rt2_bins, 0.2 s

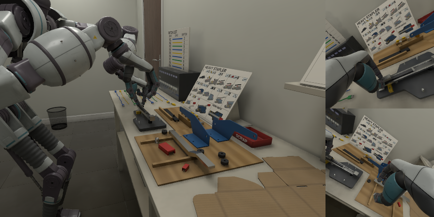R 559 -359 203, 0 0 -100, 98 22 0, 41, tips 21 27 153, 30 88 154, 5 89 154. L 571 -31 80, 8 -1 -100, -94 -33 -7, 1, tips 22 -40 154, 24 -68 155, 8 -56 79. Camera 534 -1143 385, 14 95 -30, 99 -14 0

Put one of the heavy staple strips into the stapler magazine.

0 128 128 128 128 128 128 168 128 128 128 128 128 128 128 128 128 127 127 128 128 128 126 255 128 128 128 128 128 128 128 128 128
